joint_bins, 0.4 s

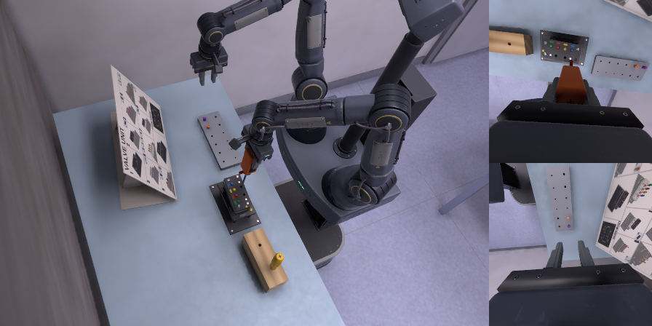R joints 22 4 14 102 -22 72 -91, 383 -337 289, 0 0 -100, 100 -1 0, 29. L joints -67 32 -32 103 -1 60 40, 360 -26 251, 4 0 -100, 3 -100 0, 42. Torso joints 596. Base. Camera 773 490 1349, -30 -40 -86, -90 42 12

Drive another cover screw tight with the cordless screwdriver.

128 128 128 128 128 128 128 68 130 129 128 126 128 128 127 75 128 128 128 128
